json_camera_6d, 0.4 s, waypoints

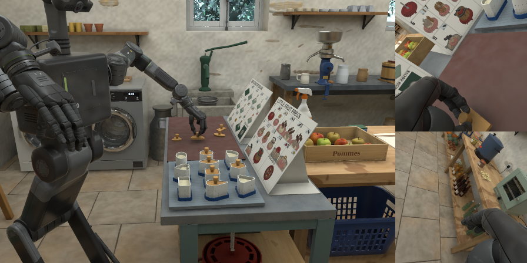R -279 13 668, 0 95 32, 89 14 -43, 96, tips 15 -12 123, 21 106 124, 4 106 125, -13 107 122, -28 104 102. L -1 5 1660, 0 95 32, -90 -14 42, 10, tips 16 -35 124, 24 -60 125, 7 -60 125, -10 -41 57, -21 -40 52. Base. Camera 587, 0 -95 -32
{"right": {"position": [-0.279, 0.013, 0.668], "rotation": [0.451, -0.280, 0.848, 0.893, 0.144, -0.427], "gripper": 0.096, "thumb": [0.015, -0.012, 0.123], "index": [0.021, 0.106, 0.124], "middle": [0.004, 0.106, 0.125], "ring": [-0.013, 0.107, 0.122], "little": [-0.028, 0.104, 0.102]}, "left": {"position": [-0.001, 0.005, 1.660], "rotation": [-0.438, 0.289, -0.851, -0.899, -0.137, 0.416], "gripper": 0.010, "thumb": [0.016, -0.035, 0.124], "index": [0.024, -0.060, 0.125], "middle": [0.007, -0.060, 0.125], "ring": [-0.010, -0.041, 0.057], "little": [-0.021, -0.040, 0.052]}, "base": [0.000, 0.000, 0.000]}

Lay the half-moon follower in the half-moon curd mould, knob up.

{"right": {"position": [-0.280, 0.013, 0.668], "rotation": [0.451, -0.281, 0.847, 0.893, 0.144, -0.427], "gripper": 0.096, "thumb": [0.015, -0.012, 0.123], "index": [0.021, 0.106, 0.124], "middle": [0.004, 0.106, 0.125], "ring": [-0.013, 0.107, 0.122], "little": [-0.028, 0.104, 0.102]}, "left": {"position": [-0.001, -0.024, 1.650], "rotation": [-0.438, 0.289, -0.851, -0.899, -0.137, 0.416], "gripper": 0.000, "thumb": [0.017, -0.044, 0.120], "index": [0.023, -0.055, 0.124], "middle": [0.006, -0.056, 0.124], "ring": [-0.011, -0.042, 0.056], "little": [-0.021, -0.040, 0.052]}, "base": [0.000, 0.000, 0.000]}
